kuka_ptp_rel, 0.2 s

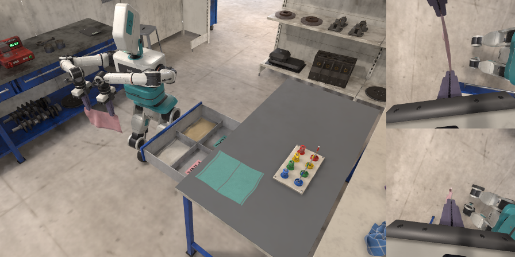R joints 102 32 -83 98 -78 102 -32, 445 -125 1012, 0 0 -100, -98 -18 0, 2. L joints 120 20 -103 97 117 -85 -7, 415 47 1011, 0 0 -100, -98 -17 0, 2. Torso joints 321. Base. Camera 1262 1154 2052, -63 -39 -67, -50 86 -2

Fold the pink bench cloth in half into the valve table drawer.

R: PTP_REL {A1 -0.04, A2 0.03, A3 -0.01, A4 -0.06, A5 -0.02, A6 -0.03, A7 -0.09}
R: GRIP(1.9)
L: PTP_REL {A1 -0.03, A2 -0.13, A3 -0.01, A4 -0.14, A5 0.01, A6 -0.03, A7 -0.02}
L: GRIP(1.3)
SET_base({forward 8.5, left 0.8, turn_left 5.36})
